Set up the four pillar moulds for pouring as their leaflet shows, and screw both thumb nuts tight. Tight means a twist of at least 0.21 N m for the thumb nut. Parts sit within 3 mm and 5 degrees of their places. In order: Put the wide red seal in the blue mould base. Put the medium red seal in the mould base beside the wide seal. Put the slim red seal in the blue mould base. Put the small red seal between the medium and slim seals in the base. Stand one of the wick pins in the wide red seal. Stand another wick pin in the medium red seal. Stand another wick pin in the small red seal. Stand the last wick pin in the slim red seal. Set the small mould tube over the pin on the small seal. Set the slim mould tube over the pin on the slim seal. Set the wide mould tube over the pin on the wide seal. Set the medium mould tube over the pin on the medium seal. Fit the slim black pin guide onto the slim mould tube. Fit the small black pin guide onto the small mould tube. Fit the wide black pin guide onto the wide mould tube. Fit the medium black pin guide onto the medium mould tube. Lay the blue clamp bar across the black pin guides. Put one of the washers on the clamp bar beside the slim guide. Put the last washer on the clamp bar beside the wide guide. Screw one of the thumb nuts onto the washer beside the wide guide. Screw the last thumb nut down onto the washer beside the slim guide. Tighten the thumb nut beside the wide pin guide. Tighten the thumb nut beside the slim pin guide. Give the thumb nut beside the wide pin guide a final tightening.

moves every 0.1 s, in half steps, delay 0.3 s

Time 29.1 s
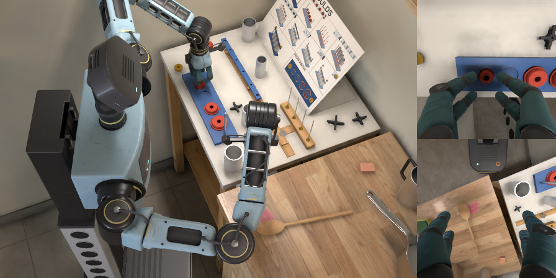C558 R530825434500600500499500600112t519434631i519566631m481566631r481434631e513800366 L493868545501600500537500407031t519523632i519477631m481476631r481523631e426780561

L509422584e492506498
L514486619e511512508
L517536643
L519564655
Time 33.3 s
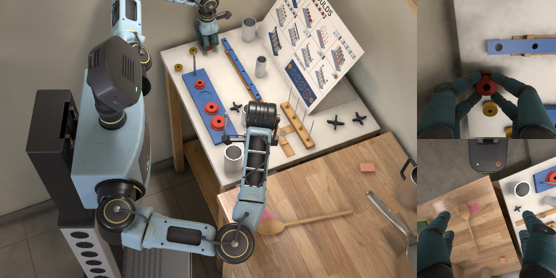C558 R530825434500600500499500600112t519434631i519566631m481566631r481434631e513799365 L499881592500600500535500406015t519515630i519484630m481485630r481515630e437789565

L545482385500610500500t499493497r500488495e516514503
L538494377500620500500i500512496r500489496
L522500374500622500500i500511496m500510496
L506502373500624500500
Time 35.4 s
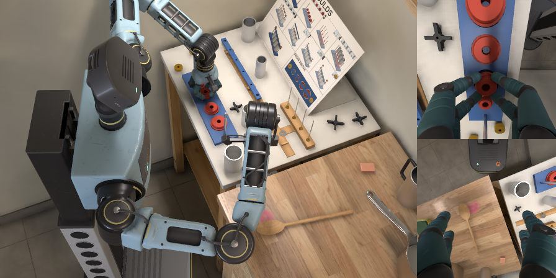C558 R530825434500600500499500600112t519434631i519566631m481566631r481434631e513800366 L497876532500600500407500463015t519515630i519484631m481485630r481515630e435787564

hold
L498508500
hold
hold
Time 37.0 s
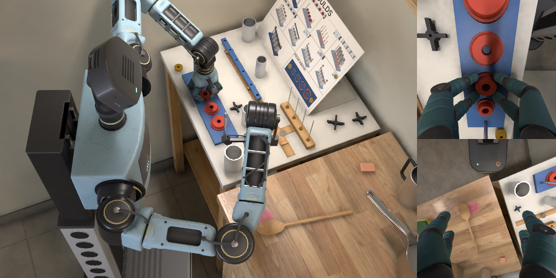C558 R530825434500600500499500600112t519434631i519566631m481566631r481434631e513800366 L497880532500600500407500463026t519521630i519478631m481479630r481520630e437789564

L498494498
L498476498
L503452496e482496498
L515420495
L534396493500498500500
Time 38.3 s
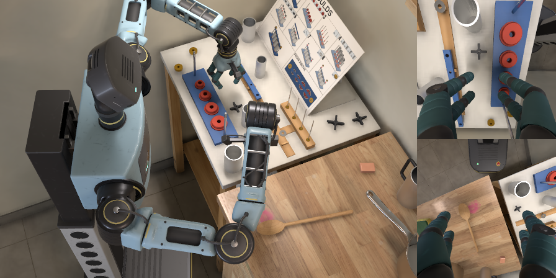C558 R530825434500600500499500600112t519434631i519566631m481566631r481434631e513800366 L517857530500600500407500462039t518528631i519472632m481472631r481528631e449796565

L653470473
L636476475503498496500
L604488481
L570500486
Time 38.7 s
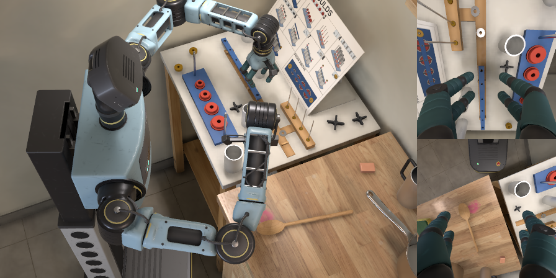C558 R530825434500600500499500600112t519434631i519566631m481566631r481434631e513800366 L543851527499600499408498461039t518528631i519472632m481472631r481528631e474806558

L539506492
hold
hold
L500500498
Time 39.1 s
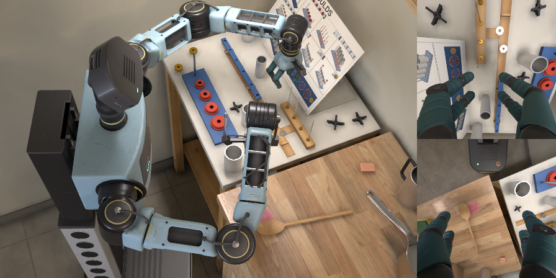C558 R530825434500600500499500600112t519434631i519566631m481566631r481434631e513800366 L562849524499600499408499460039t518528631i519472632m481472631r481528631e490806547

hold
hold
L500512498t500494500i500507500m500507500r500493500
L500524498t500488500i500513500m500513500r500487500
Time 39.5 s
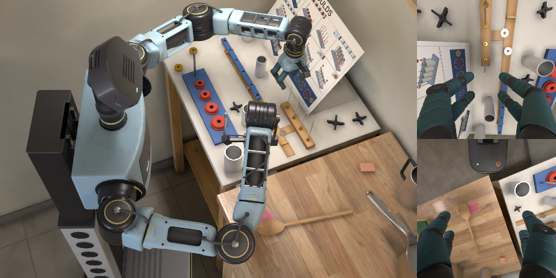C558 R530825434500600500499500600112t519434631i519566631m481566631r481434631e513800366 L564850524500600500408500460039t518528631i519472632m481472631r481528631e491807546

L500534498t500488500
L502538498t500494498i500510497m500509497r500491497
L500538498t500496500i500504500m500504500r500496500
L498538498t500494498i500510497m500510497r500490497
L498536500t500499501i500500501m500501501r500500501
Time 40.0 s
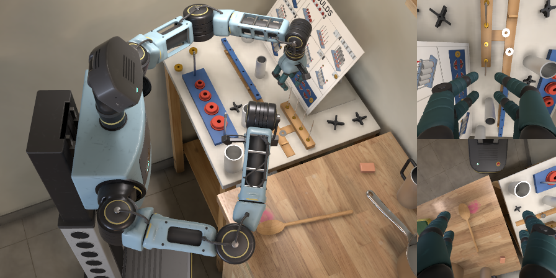C558 R530825434500600500499500600112t519434631i519566631m481566631r481434631e513800366 L565853524500600500408500460020t518518631i519481632m481481631r481519632e491808545

L498534500t500496498i500508497m500507497r500492497
L498532500t500502501i500496501m500496501r500504501
L498532500m500497501r500503501
L498532498
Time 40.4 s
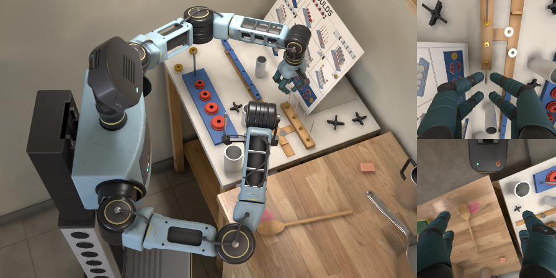C558 R530825434500600500499500600112t519434631i519566631m481566631r481434631e513800366 L565859524500600500408500460007t518512630i519489630m481489630r481511630e491810545

L498532498
L496530497
L498528498
L498520498
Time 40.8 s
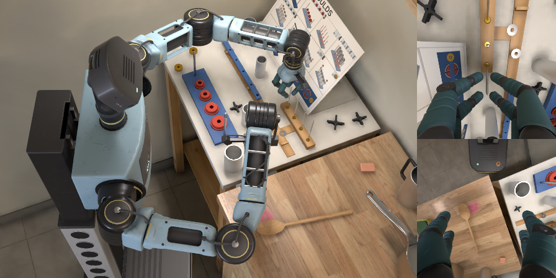C558 R530825434500600500499500600112t519434631i519566631m481566631r481434631e513800366 L565864524500600500408500460011t518514631i519487631m481487630r481513631e491811545

hold
hold
hold
hold
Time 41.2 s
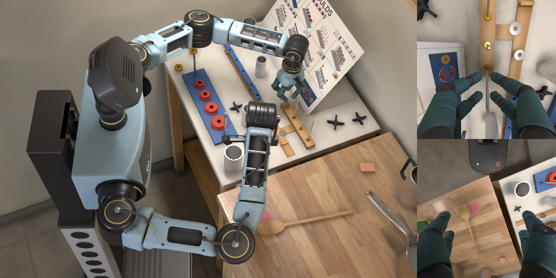C558 R530825434500600500499500600112t519434631i519566631m481566631r481434631e513800366 L565869524500600500408500460012t518514631i519486631m481486631r481514631e491813544

Lt500495500i500504500m500504500r500496500
hold
Li500505500m500504500r500495500
Lt500495500i500505500m500504500r500495500
Lt500495500i500505500m500504500r500496500
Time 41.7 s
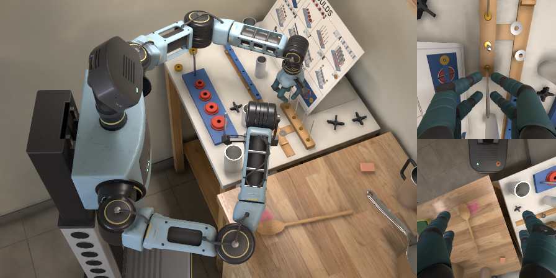C558 R530825434500600500499500600112t519434631i519566631m481566631r481434631e513800366 L565870524500600500408500460012t518514631i519486631m481486631r481514631e491813544

Lt500495500i500505500m500504500r500495500
L496496499t500501500i500499500m500504500
L496486499t500499499i500503499m500501500r500499500
L496474499r500500499
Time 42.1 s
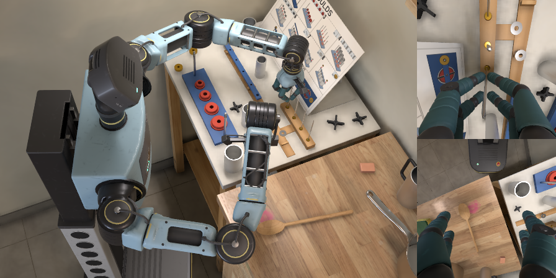C558 R530825434500600500499500600112t519434631i519566631m481566631r481434631e513800366 L565870524500600500408500460001t518508631i519491631m481491631r481508631e491813544

L498466498t500497499i500504499m500501499r500499499
L498462498
hold
L496482499
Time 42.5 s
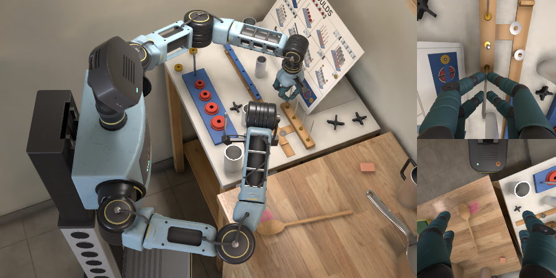C558 R530825434500600500499500600112t519434631i519566631m481566631r481434631e513800366 L565868524500600500408500460001t518508631i519491632m481492631r481507631e491813545

hold
hold
hold
L498498498
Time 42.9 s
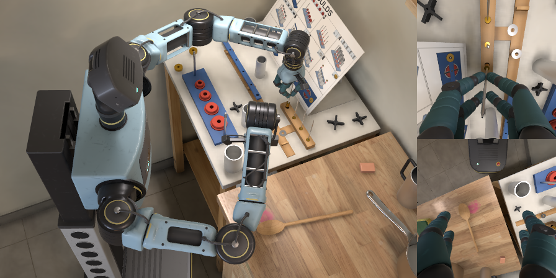C558 R530825434500600500499500600112t519434631i519566631m481566631r481434631e513800366 L565864524500600500408500460000t518507631i519491632m481493631r481507631e491811545

L498494498
L498476498
L495452497
L479420492
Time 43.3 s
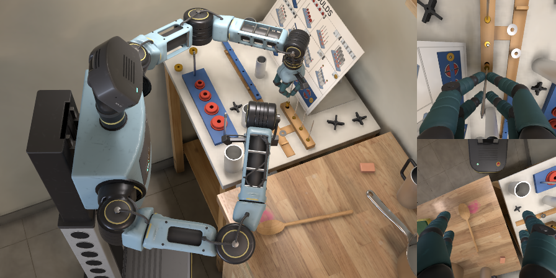C558 R530825434500600500499500600112t519434631i519566631m481566631r481434631e513800366 L565864524500600500408500460000t518507631i519491632m481493631r481507631e491811545

L458400485
L419406475500502502500
L384426468
L355456461500502502500
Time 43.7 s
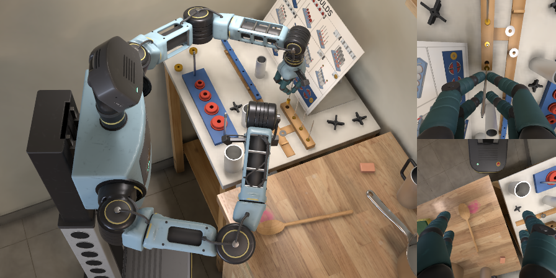C558 R530825434500600500499500600112t519434631i519566631m481566631r481434631e513800366 L565858524500600500408500460000t518507631i519491632m481493631r481507631e491809546

L340482456
L332496454500502502500
L328506452499504504500
L333516451
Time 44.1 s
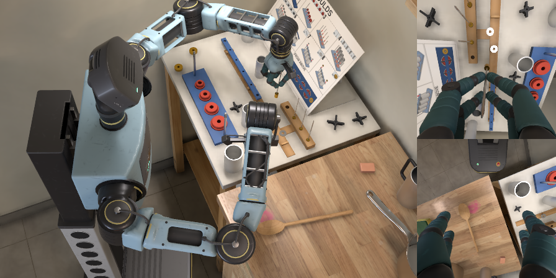C558 R530825434500600500499500600112t519434631i519566631m481566631r481434631e513800366 L551846520501600500408501461000t518507631i519491632m481493631r481507631e482806553

L340530452
L369554460499502506500
L402576469
L439580481
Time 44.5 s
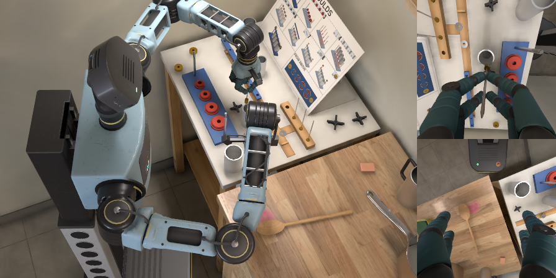C558 R530825434500600500499500600112t519434631i519566631m481566631r481434631e513800366 L525846513502600501408502462000t518507631i519491632m481493631r481507631e466803561

L468568489
L485544495
hold
hold
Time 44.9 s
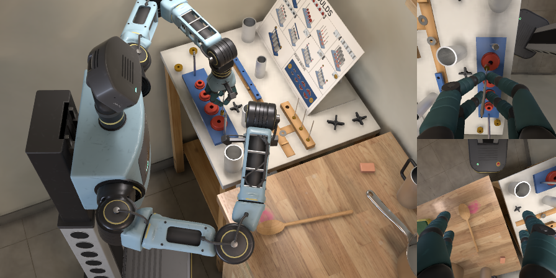C558 R530825434500600500499500600112t519434631i519566631m481566631r481434631e513800366 L508856508500600501407501463000t518507631i519491632m481493631r481507631e456800564

hold
hold
hold
L498506498
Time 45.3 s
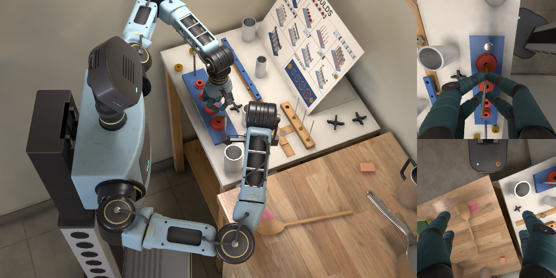C558 R530825434500600500499500600112t519434631i519566631m481566631r481434631e513800366 L507861508499600500407499463000t518507631i519491632m481493631r481507631e456801564

L498514500
L498520500
L498522500
L498526498
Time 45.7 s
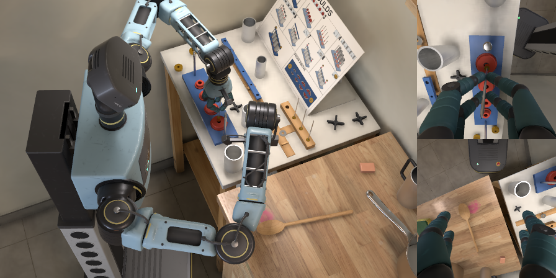C558 R530825434500600500499500600112t519434631i519566631m481566631r481434631e513800366 L507862508499600500407499463000t518507631i519491632m481493631r481507631e456801564

L498528498
L496522497
hold
hold
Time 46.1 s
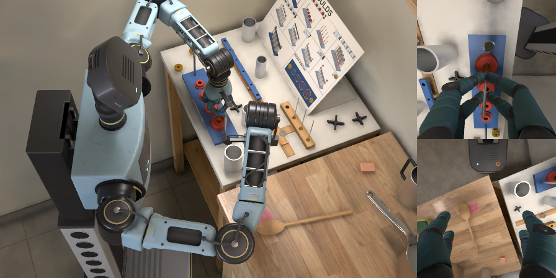C558 R530825434500600500499500600112t519434631i519566631m481566631r481434631e513800366 L507865508499600500407499463000t518507631i519491632m481493631r481507631e456802564

hold
L498500500
hold
Li500503499
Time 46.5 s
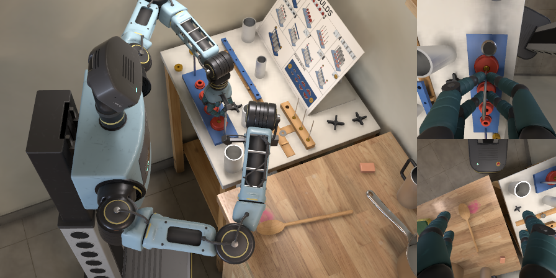C558 R530825434500600500499500600112t519434631i519566631m481566631r481434631e513800366 L507868508499600500407499463000t518507631i519491632m481493631r481507631e456802564

Lt500499500i500501500r500499500
L498500498t500501500i500499500m500499500r500501500
Lt500504500i500497500m500496500r500504500
Lt500506500i500495500m500494500r500506500
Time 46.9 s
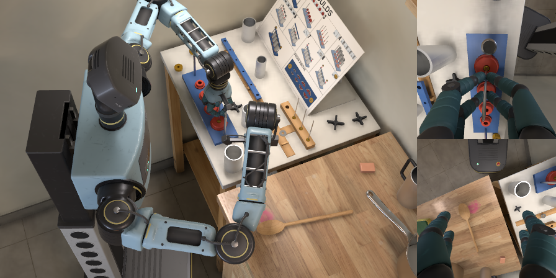C558 R530825434500600500499500600112t519434631i519566631m481566631r481434631e513800366 L507868508499600500407499463000t518507631i519491632m481493631r481507631e456802564

Lt500507500i500494499m500494500r500506500
Li500496499r500505500
Lt500502500i500498499
L498494498
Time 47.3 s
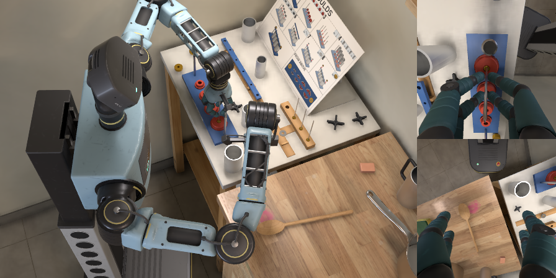C558 R530825434500600500499500600112t519434631i519566631m481566631r481434631e513800366 L507868508499600500407499463005t518510631i519489632m481490631r481510631e456802564

L498476498
L498450498
L498412498
L498378498
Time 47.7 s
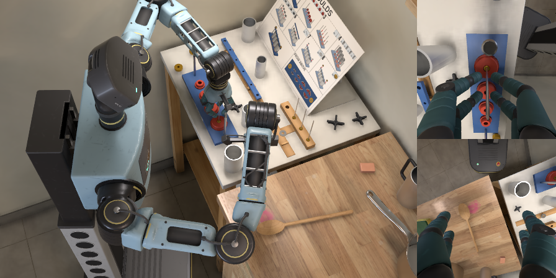C558 R530825434500600500499500600112t519434631i519566631m481566631r481434631e513800366 L507868508499600500407499463013t518515631i519485631m481486631r481514631e456802564

L500350498
L509340498
L545362501e564500487
L587400504e596512473
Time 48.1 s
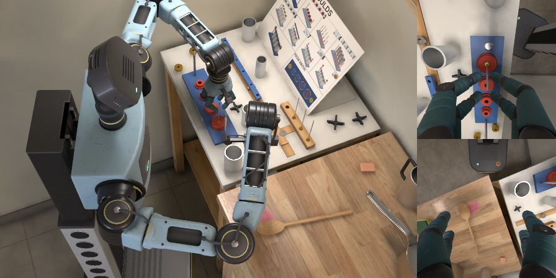C558 R530825434500600500499500600112t519434631i519566631m481566631r481434631e513800366 L507857508500600500407500463013t518514631i519485631m481486631r481515631e455800564

L629452509500498500500
L655494510
L669524511
L674536510502498498500
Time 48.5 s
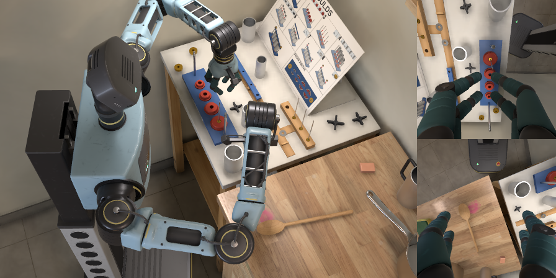C558 R530825434500600500499500600112t519434631i519566631m481566631r481434631e513800366 L512836508500600500407500463013t518514631i519485631m481486631r481515631e462799563

L676540510i500501500
L671542511503496496500
L657542511
L633546509
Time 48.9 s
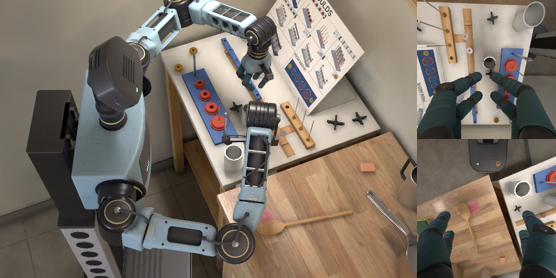C558 R530825434500600500499500600112t519434631i519566631m481566631r481434631e513800366 L538836510498600499408498462013t518514631i519485631m481486631r481515631e480804555

L589548506
L548548504
L518536502
L506522501
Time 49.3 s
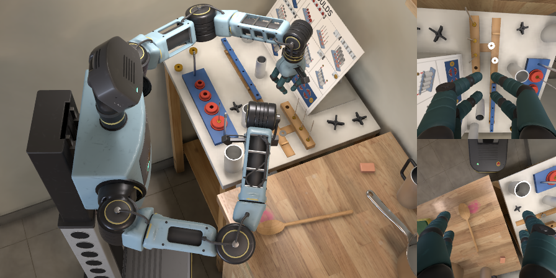C558 R530825434500600500499500600112t519434631i519566631m481566631r481434631e513799366 L563843512498600498408497460012t518514631i519486631m481486631r481515631e495805542

hold
hold
hold
hold
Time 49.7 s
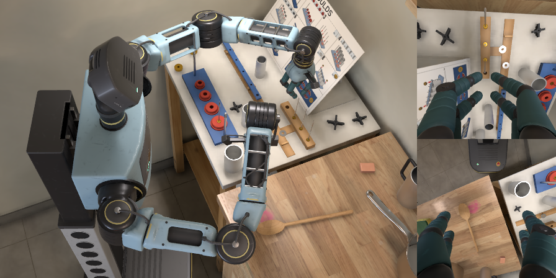C558 R530825434500600500499500600112t519434631i519566631m481566631r481434631e513799366 L569849513499600499408499460012t518514631i519486631m481486631r481515631e498807538

L496512497
L496524497
L498536500
L498540500
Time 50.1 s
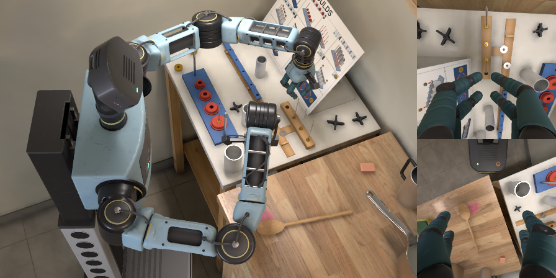C558 R530825434500600500499500600112t519434631i519566631m481566631r481434631e513800366 L570850513500600500408500460012t518514631i519486631m481486631r481515631e498807538

L498540500
L498538500
L498536500
L498534498
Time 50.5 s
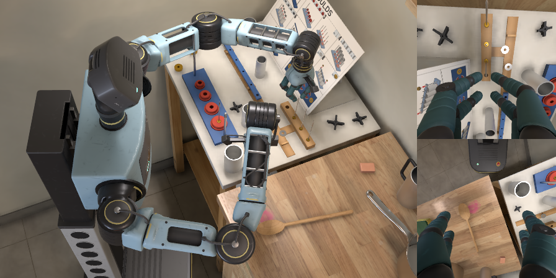C558 R530825434500600500499500600112t519434631i519566631m481566631r481434631e513800366 L570854513500600500408500460012t518514631i519486631m481486631r481515631e498809538

L496534497
L496534497
L496532497
L496532499
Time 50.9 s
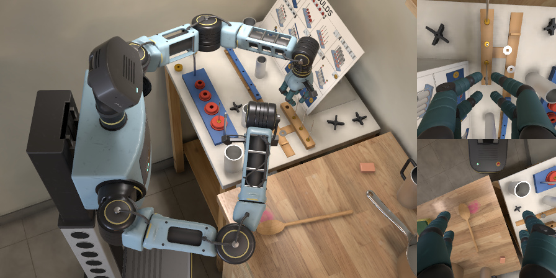C558 R530825434500600500499500600112t519434631i519566631m481566631r481434631e513800366 L570860513500600500408500460012t518514631i519486631m481486631r481515631e497811538

L498532500
L496530499
L498520498
L496512497
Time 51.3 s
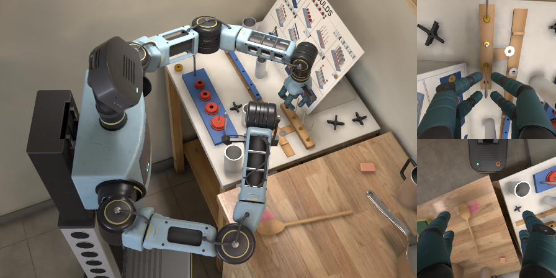C558 R530825434500600500499500600112t519434631i519566631m481566631r481434631e513800366 L570866513500600500408500460012t518514631i519486631m481486631r481515631e497813538

hold
hold
hold
hold
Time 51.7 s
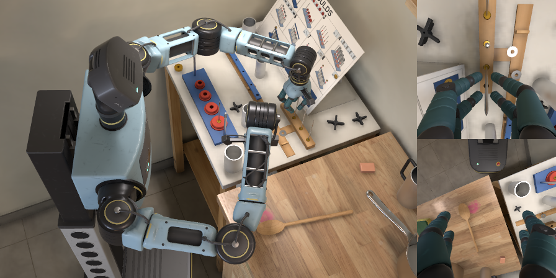C558 R530825434500600500499500600112t519434631i519566631m481566631r481434631e513800366 L570870513500600500408500460012t518514631i519486631m481486631r481515631e497814538

Lt500494500i500505500m500505500r500495500
hold
Lt500494500r500495500
Lt500494500i500505500m500505500r500495500
Li500505500m500505500r500495500
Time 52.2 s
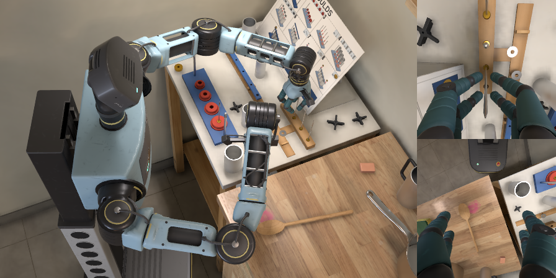C558 R530825434500600500499500600112t519434631i519566631m481566631r481434631e513800366 L570870513500600500408500460008t518512631i519487631m481487631r481513631e496814538

Lt500499499i500499500m500505500r500495500
L498492498t500498499i500502499m500501500r500499500
L498480498502500500500m500500499r500500499
L498468498
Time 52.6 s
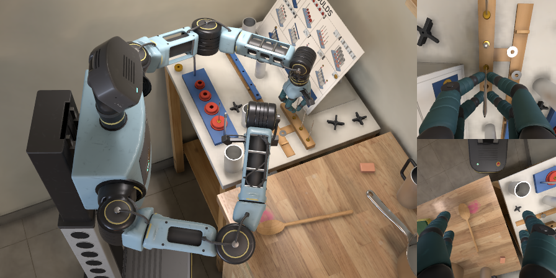C558 R530825434500600500499500600112t519434631i519566631m481566631r481434631e513800366 L570870513500600500408500460000t518507632i519491632m481493631r481508631e496814538

L496462497
L496466497
hold
L498488500
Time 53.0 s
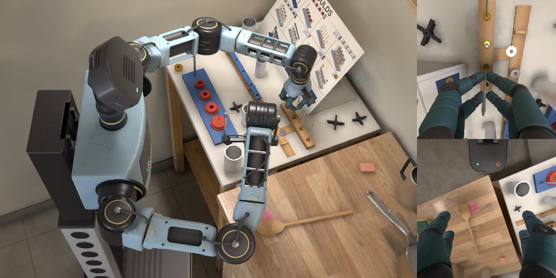C558 R530825434500600500499500600112t519434631i519566631m481566631r481434631e513800366 L570867513500600500408500460000t518507631i519490631m481493631r481508631e497814538

hold
hold
hold
hold
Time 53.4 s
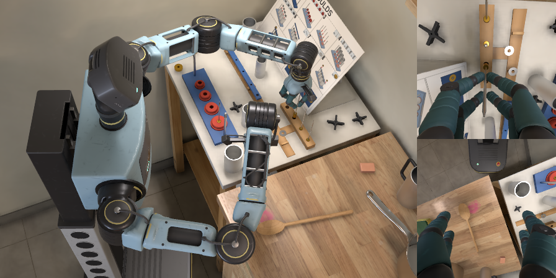C558 R530825434500600500499500600112t519434631i519566631m481566631r481434631e513800366 L570864513500600500408500460000t518507632i519490631m481493631r481508631e497812538

L494474499
L486450499
L454430505
L414424511
L372434516500502500500
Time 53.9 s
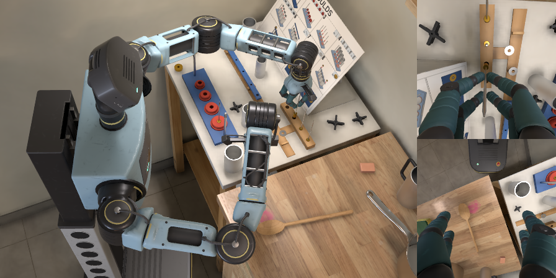C558 R530825434500600500499500600112t519434631i519566631m481566631r481434631e513800366 L570863513500600500408500460000t518507632i519490631m481493631r481508631e497812538

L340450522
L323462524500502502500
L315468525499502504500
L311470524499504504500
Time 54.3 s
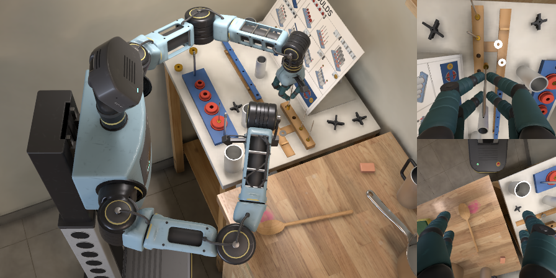C558 R530825434500600500499500600112t519434631i519566631m481566631r481434631e513800366 L560853514501600501408501460000t518506632i519490631m481493631r481508631e490809546

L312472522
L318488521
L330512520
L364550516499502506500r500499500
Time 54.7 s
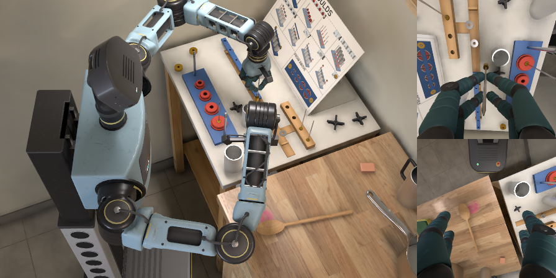C558 R530825434500600500499500600112t519434631i519566631m481566631r481434631e513800366 L533847519502600501408502461000t518506631i519490631m481493631r481508631e469804560

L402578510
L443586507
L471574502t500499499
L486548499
